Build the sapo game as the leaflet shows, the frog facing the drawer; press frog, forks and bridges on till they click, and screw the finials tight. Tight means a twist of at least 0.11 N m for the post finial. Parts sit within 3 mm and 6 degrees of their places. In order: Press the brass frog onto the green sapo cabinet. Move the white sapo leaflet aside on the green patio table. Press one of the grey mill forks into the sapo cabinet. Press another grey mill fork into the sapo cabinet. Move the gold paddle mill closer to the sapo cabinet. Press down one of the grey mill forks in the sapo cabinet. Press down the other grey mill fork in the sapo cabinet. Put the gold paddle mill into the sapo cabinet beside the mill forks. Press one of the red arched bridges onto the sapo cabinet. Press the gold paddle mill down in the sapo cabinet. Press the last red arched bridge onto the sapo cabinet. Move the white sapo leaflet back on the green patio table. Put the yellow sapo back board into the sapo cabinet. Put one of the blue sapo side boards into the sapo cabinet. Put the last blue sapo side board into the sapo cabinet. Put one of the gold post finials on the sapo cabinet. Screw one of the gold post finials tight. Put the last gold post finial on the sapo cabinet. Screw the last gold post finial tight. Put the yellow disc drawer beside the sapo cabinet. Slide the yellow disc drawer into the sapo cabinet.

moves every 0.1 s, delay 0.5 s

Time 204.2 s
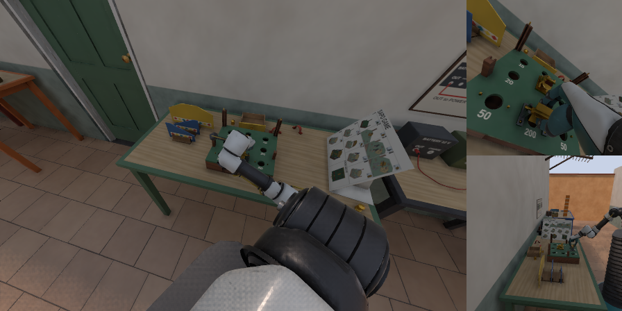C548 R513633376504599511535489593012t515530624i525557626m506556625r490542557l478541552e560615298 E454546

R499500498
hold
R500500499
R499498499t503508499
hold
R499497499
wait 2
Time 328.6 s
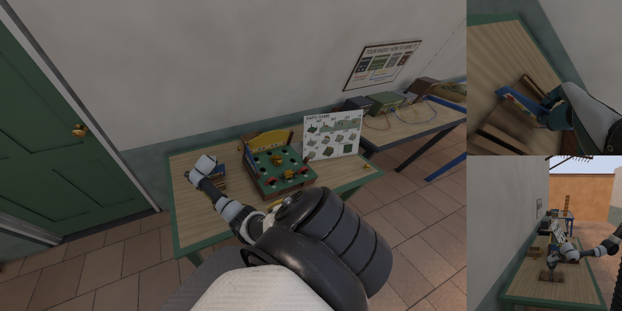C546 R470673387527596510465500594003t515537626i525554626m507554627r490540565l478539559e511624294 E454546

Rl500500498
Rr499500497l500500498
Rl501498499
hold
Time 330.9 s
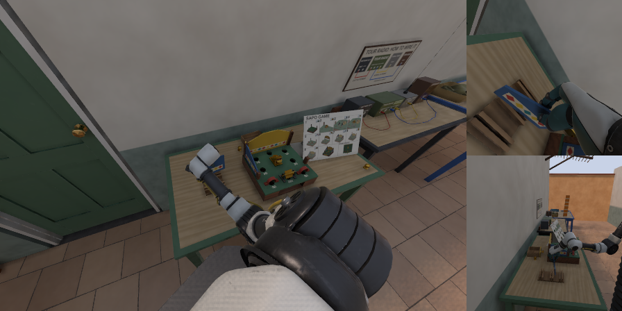C546 R472653384524596515445501584000t515539624i524554626m508554626r490541558l480538554e518625295 E454546

R506468490498481501500
R506468491498480500500
R506468491497480500500
R506468490497480501500
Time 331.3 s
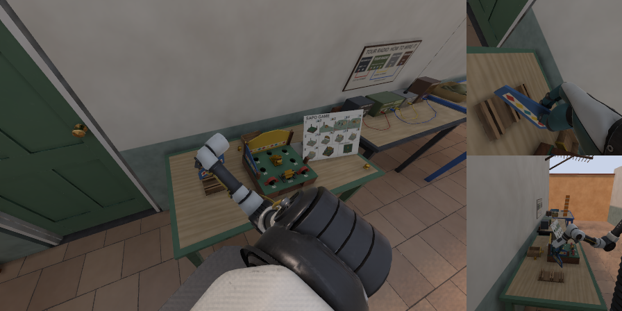C546 R475640381519596518424503564000t515539624i524554626m508554626r490541558l480538554e530623300 E454546

R506469490497481501500
R506469490498481501500
R505471491498482501500
R504475493498485501500
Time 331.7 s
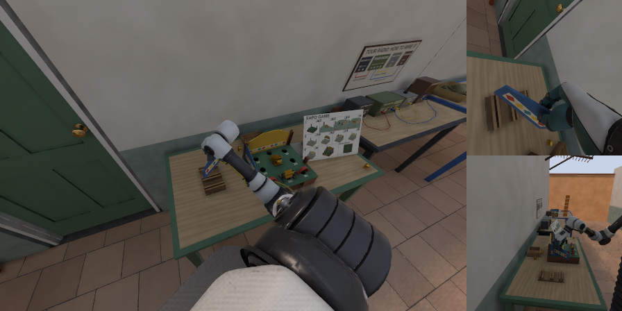C546 R477628377514597520409504540000t515539624i524554626m508554626r490541558l480538554e544615310 E454546

R503480495498488500500
R501487498
R500494499499498500500
hold
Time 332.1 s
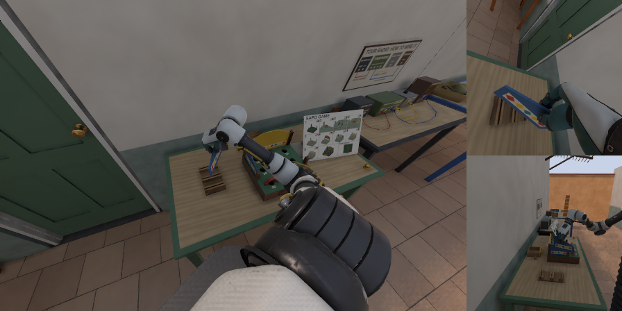C546 R479616373507597521401505514000t515539624i524554626m508554626r490541558l480538554e559599320 E454546

hold
hold
hold
hold
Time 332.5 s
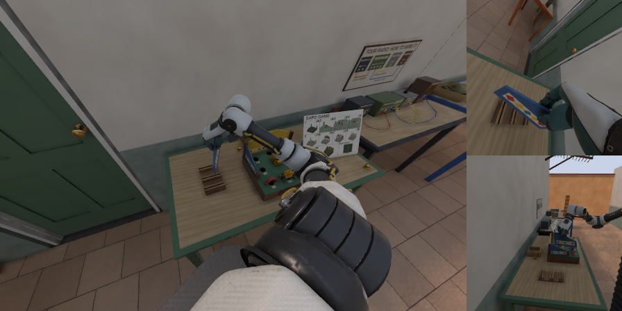C546 R480611372505598520400505503000t515539624i524554626m508554626r490541558l480538554e563591323 E454546

R497499500
hold
hold
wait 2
B500498499
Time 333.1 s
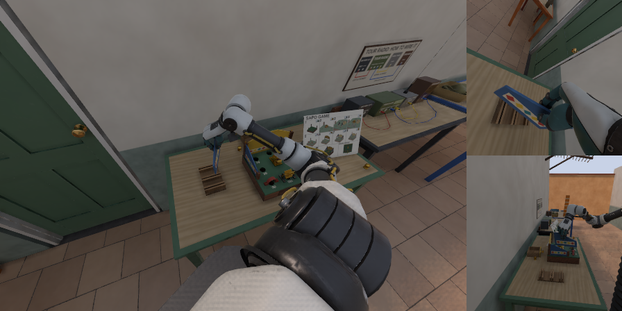C546 R480611372505598520400505503000t515539624i524554626m508554626r490541558l480538554e563592323 E454546

B499494497
B497489495
B496485494
B496480492
B495476490
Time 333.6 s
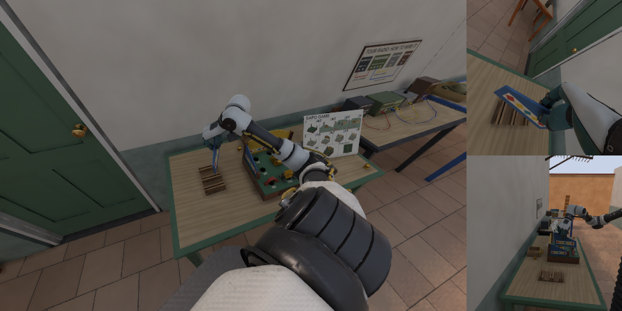C546 R480611372505598520400505503000t515539624i524554626m508554626r490541558l480538554e563592323 E454546

B493473488
B492469486
B492466485
B492463484
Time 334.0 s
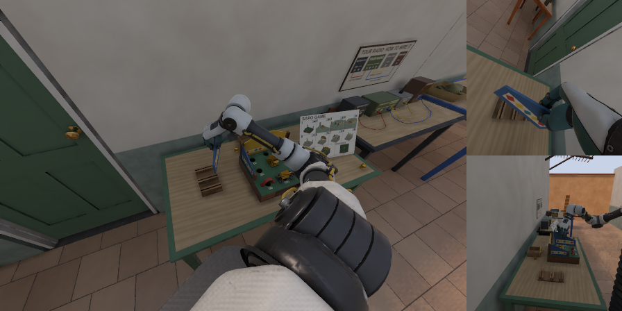C546 R480611372505598520400505503000t515539624i524554626m508554626r490541558l480538554e563592324 E454546

B491461483
B490458481
B489457481
B489455480
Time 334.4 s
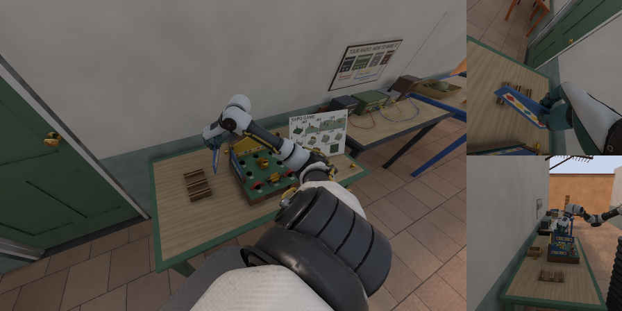C546 R480611372505598520400505503000t515539624i524554626m508554626r490541558l480538554e563592324 E454546

B489454480
B489454480
B489455480
B489455480
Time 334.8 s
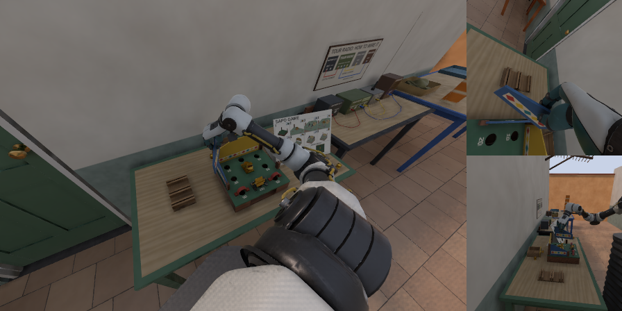C546 R480611372505598520400505503000t515539624i524554626m508554626r490541558l480538554e563592323 E454546

B490456481
B490457481
B490459482
B491462483
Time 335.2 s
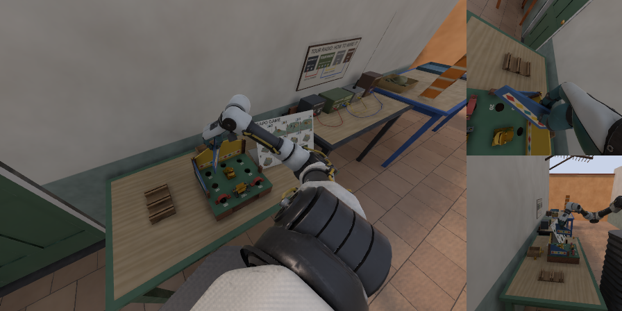C546 R480611372505598520400505503000t515539624i524554626m508554626r490541558l480538554e562592323 E454546

B492464484
B492467486
B493470487
B494474489
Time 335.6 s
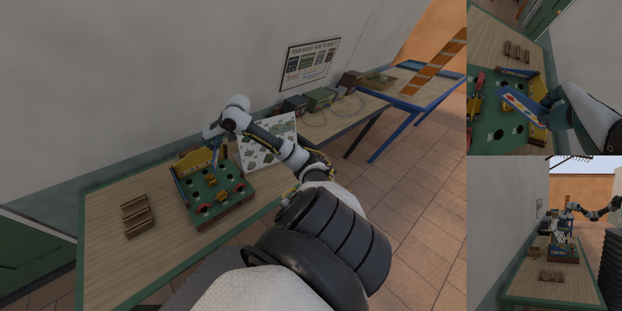C546 R480611372505598520400505503000t515539624i524554626m508554626r490541558l480538554e562592323 E454546

B495478490
B496483492
B497486494
B498491496
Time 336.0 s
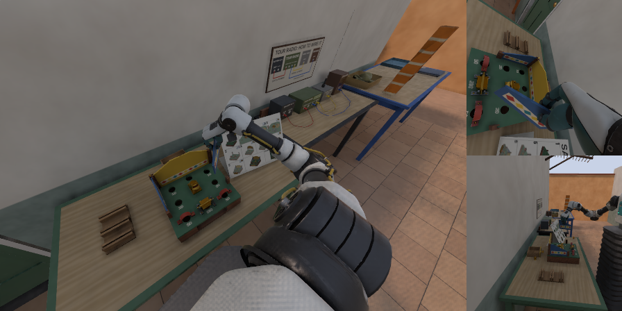C546 R479611372505598520400505503000t515539624i524554626m508554626r490541558l480538554e562592323 E454546

B499495498
hold
hold
hold
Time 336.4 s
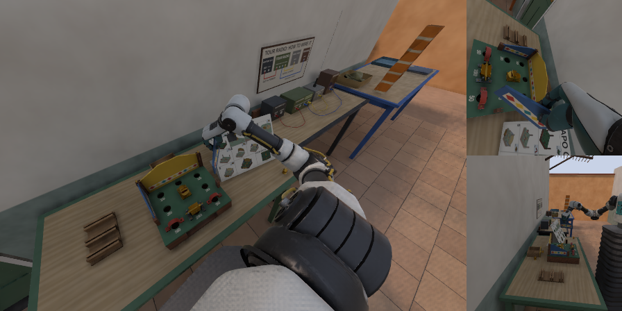C546 R479611372505598520400505503000t515539624i524554626m508554626r490541558l480538554e562593323 E454546

hold
hold
R495502501501495501500
R489506502501490502500
